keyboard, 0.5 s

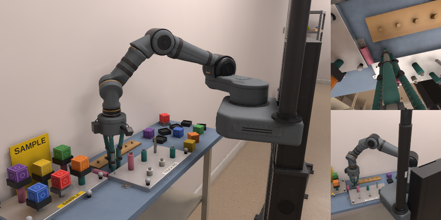R -188 526 1016, 0 100 0, -1 0 100, 17. Base. Camera 543, 0 29 96, 100 0 0

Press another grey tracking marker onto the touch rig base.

> x17
